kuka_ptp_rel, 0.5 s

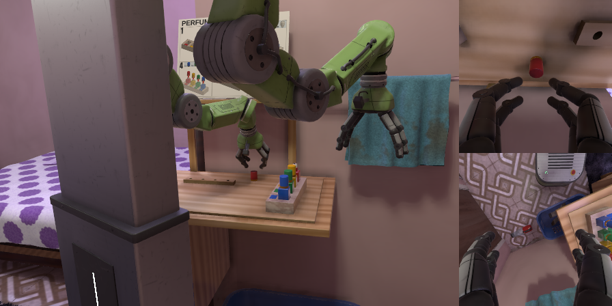R joints 6 -25 75 65 120 148 23, 459 -235 238, 2 0 -100, -1 100 0, 126, tips 18 -74 147, 18 74 147, -18 74 147, -18 -74 147. L joints 4 16 9 65 149 74 92, 649 281 78, 44 20 -87, -41 91 0, 42, tips 18 29 147, 18 -29 147, -18 -29 146, -18 29 147. Torso joints 826. Base. Camera -461 -593 472, 72 65 -24, 66 -75 -4

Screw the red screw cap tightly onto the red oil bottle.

L: PTP_REL {A1 0.00, A2 1.84, A3 -2.17, A4 -3.20, A5 1.07, A6 -4.26, A7 2.20}
L: GRIP(41.3)
